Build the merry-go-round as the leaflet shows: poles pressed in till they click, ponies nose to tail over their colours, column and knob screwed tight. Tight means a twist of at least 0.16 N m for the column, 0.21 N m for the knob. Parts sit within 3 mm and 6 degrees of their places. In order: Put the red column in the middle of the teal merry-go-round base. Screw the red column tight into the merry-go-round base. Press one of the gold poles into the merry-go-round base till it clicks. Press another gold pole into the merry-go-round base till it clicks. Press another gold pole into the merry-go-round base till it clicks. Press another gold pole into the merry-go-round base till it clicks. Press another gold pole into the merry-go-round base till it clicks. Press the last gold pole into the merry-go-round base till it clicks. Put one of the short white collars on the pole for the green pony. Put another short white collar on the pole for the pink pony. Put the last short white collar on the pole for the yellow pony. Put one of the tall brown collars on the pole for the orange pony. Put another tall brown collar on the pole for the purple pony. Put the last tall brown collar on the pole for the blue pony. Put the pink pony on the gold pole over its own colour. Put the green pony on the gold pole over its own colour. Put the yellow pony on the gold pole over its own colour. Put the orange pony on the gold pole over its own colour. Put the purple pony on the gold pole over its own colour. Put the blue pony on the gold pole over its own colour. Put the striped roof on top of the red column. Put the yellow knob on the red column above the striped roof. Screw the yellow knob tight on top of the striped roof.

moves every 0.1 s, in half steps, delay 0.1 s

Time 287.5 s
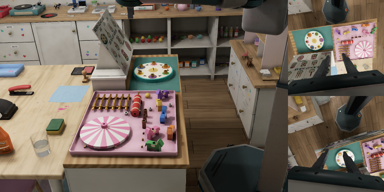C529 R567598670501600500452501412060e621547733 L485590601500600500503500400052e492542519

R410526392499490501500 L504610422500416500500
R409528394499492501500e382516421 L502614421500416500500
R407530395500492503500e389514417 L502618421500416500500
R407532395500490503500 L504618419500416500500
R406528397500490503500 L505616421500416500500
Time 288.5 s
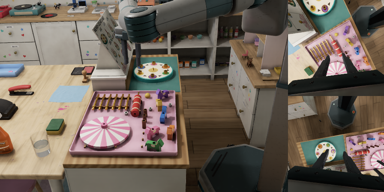C529 R528611628501600500464501407060e576552697 L485637570500600500593500463052e503563487

R433520431498494504500 L508632462500458500500
R457512458 L508632476501470501500
L509626486501482501500
L510610493
L507588496
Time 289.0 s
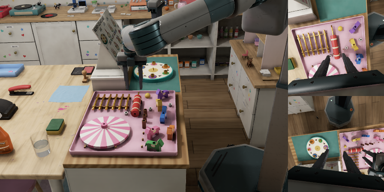C529 R515615615501600500468500405060e567554683 L486664562500600500600500492052e506573483

L504554499499498501500
L501526499
hold
L503500500501500501500
L504498502
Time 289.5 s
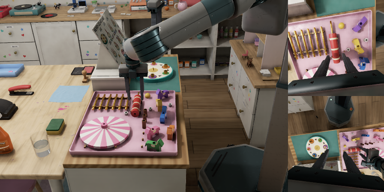C529 R515615615500600500468500405060e567554682 L486676561500600500600500494052e507578485

hold
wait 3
R504496502 L504496502
hold
hold
hold
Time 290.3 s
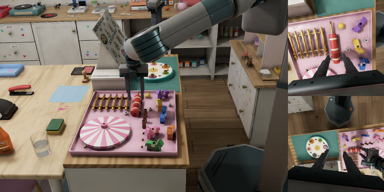C529 R515615615500600500468500405060e567554683 L487676562500600500600500494052e507578484

L503496500
Le496496507
hold
hold
hold
hold
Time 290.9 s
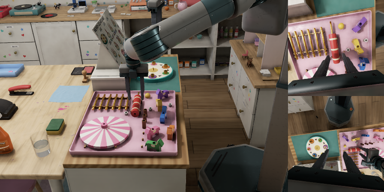C529 R515615615500600500468500405060e567554683 L487676562500600500600500494052e507577485

hold
L499524501500500500496
L494548503
L493566504
L494568505
L498564504
L503556503
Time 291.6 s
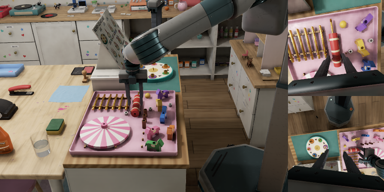C529 R515615615500600500468500405060e567554683 L485685562500600500600500494048e507582488

L504538502
hold
hold
hold
hold
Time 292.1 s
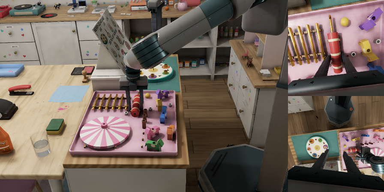C529 R515615615500600500468500405060e567554683 L485692563500600500600500494048e507586490

L503496500500500500460
L503496500500500500460
L503496500500500500460
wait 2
L503498500499500501460
L501498501499500501490
L501498501500500500490
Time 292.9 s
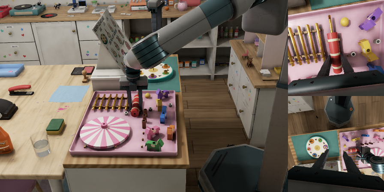C529 R515615615500600500468500405060e567554683 L485692562500600500600500494037e507586490

L503498500500500500490
R504498502
hold
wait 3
L501474499e494484500
L503448500501500501500e495472489
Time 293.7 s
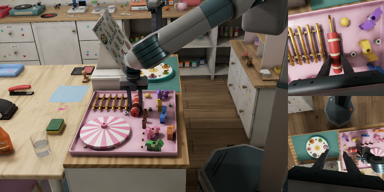C529 R515615615500600500468500405060e567554683 L485692563500600500600500494037e507586490

L505422517508502500500e495462480
L510410534518504499500
L518408560530506497500
L526414577540506496500
R503498500 L533424587544508494500
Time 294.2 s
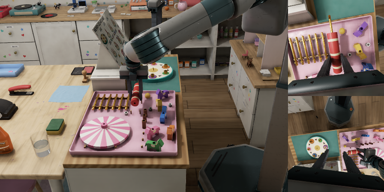C529 R515615615500600500468500405060e567554683 L487677568500599511600501491037e507580485

L537434589547508494500
L537446583548508493500
L537454578550508494500
L539462571551508493500e516502476
L539468568550508492500e516508479
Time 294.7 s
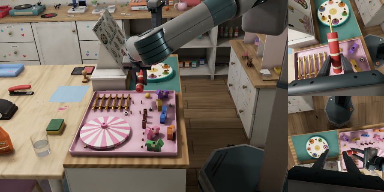C529 R515615615500600500468500405060e567554683 L493667584506592539599500486037e510578479

L539472565550508492500
L538476563550508492500
L536478562550508492500
L535480561548506490500
L536482559548506490500
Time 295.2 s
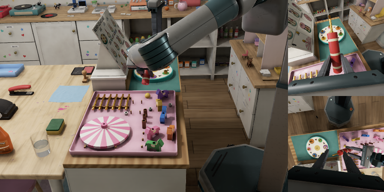C529 R515615615500600500468500405060e567554683 L501661598515571569598499479037e513581476

L539484556548506490500
L541482555548506490500
L538482552548506490500
L537480553547506489500
L537480553549506487500
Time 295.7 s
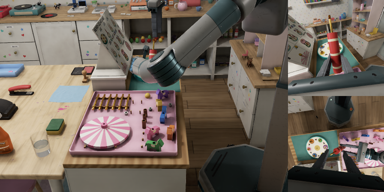C529 R515615615500600500468500405060e567554683 L509658610524543587597499474037e520596476

L537482553549506487500
L537484551549506487500
L534484548546506487500e570616560
L530484541541506489500e569606564
L522488529530504491500e552576553
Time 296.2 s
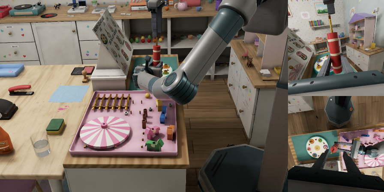C529 R515615615500600500468500405060e567554683 L515655620531511595595500469037e532619484

Le530542532
hold
L504496502
hold
hold
hold
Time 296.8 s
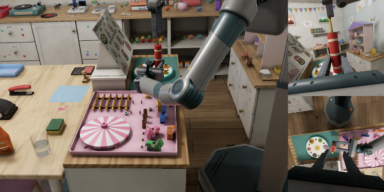C529 R515615615500600500468500405060e567554683 L517654623532500595595500468037e539628490

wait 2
R505520509
R504542516
R505562520
R504570519
R502570511
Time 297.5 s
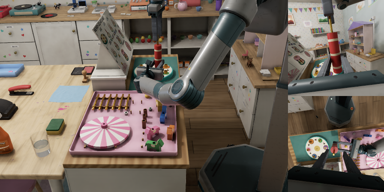C529 R516622617500600500468500405060e568557684 L517654623532500595595500468037e539628490

R504568504
R501560499
R501554499
R500536500
R501518501
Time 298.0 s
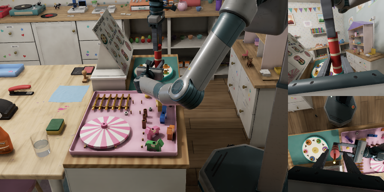C529 R515635618500600500468500405060e569565684 L517654623532500595595500468037e539628490

hold
hold
hold
R503498500500500500460
R503498500500500500460
R503498500500500500460
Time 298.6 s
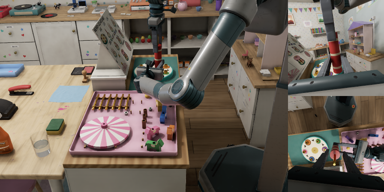C529 R515636618500600500468500405046e569566684 L517654623532500595595500468037e539628490

R503498500500500500490
R503498500500500500490
R503498500500500500490
hold
hold
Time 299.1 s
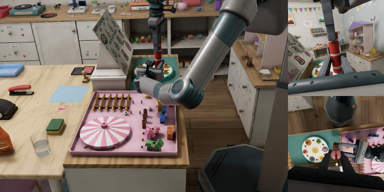C529 R515636618500600500468501405037e569566684 L517654622532500595595500468037e539628490

hold
hold
L504498502500500500533
hold
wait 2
L499500487497500503500e503498494
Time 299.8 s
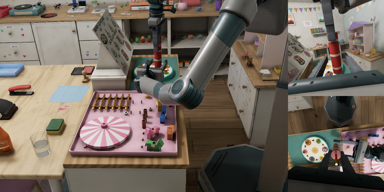C529 R515636618500600500468500405037e569566684 L517654623532500595595500468070e539628490

L491500464490500504500e505490476
R502498514500498500500 L478504438480498508460
R500500541500494500500 L466506423469496510460
R495506576500488500500 L457508422460496513460
R490514609500480500500 L453508435456494514500
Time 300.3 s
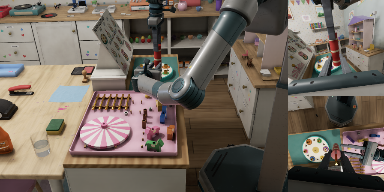C529 R515637620500600500469500405037e570566685 L514655615531510595595500469030e539623483

R485524630499474501500 L452508449453494514500
R482530638499468501500 L455510458453492514500
R483534640500466500500 L455510460453492514500
R484536635501464501500 L455514460453492514500
R489536623501468501500 L453512462451492513500
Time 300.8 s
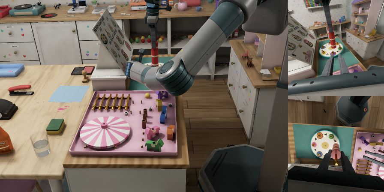C529 R511643647501600499489499401037e578567698 L503658603523545586597500474019e527603474

R490530606501472501500 L454512463451490513500
R493522578501480501500 L454510463450490511500
R497510547 L455510460450490511500
L453510459452490510500
L452514457452490510500
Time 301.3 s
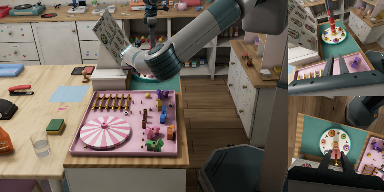C529 R509648664500600500505500400037e584569704 L494661596514573567598500480019e518589474

R503498503 L452518457450490508500
L455522460449490510500
L456526462449492510500
L457530460450492508500
L459534459449492507500
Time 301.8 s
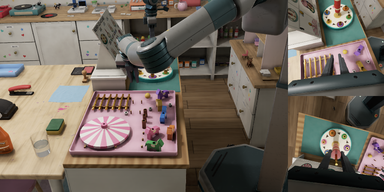C529 R509648665500600500505500400037e584569704 L485665588506590543599500486019e512586482

L460540458449490507500e465506574
L464544459450490506500
L466546461453492506500
L474538469463494505500
L485522481
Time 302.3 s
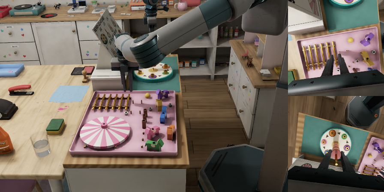C529 R509648665500600500505500400037e584569704 L476675579501600507600500492019e505588495

hold
hold
hold
hold
hold
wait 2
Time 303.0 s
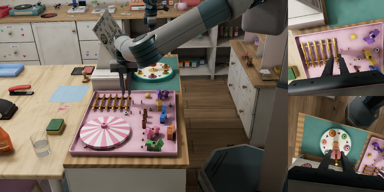C529 R509648665500600500505500400037e584569704 L474677577500600500600500493019e504589500

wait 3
R501508504499500499500
R501520507
R501530507
R501530504497500500500
R501520501
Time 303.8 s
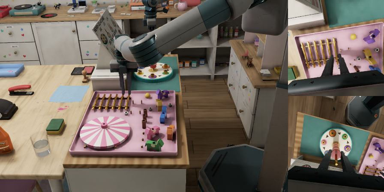C529 R509652666501600499505499400037e584570704 L474677577500600500600500493019e504589500

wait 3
R503498500
hold
R503502500
R503508500
R501512501500526500500
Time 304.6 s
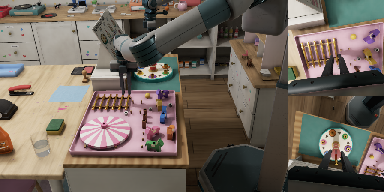C529 R508654666501600498505498400037e584572703 L474677577500600500600500493019e504589500

R503508503500570500500
R503502506500610500500
R503502506500636500500
R503502506500646500500
R504502504500650500500
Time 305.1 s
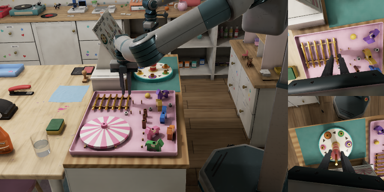C529 R508655666500600498458499409037e585574703 L474677577500600500600500493019e504589500

R504502504500650500500
R504502504500650500500e507528496
R504502504500650500500
R504502504500652500500
R506502503500652500500
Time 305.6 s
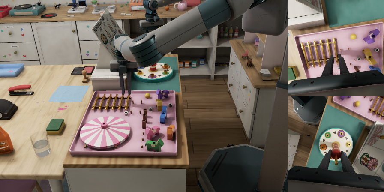C529 R509655666499600499400499490037e586578703 L474677577500600500600500493019e504589500

R504502502500652500500
R504502502501650501500
R504502502501650501500
R504502502501652501500
R504502502501654501500
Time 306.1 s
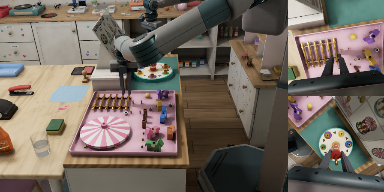C529 R509655666499600500442499582037e587583702 L474677577500600500600500493019e504589500

R504502502500656500500
R503502503500656500500e499536479
R503502503501658499500
R503502503501658499500
R503502503501658499500
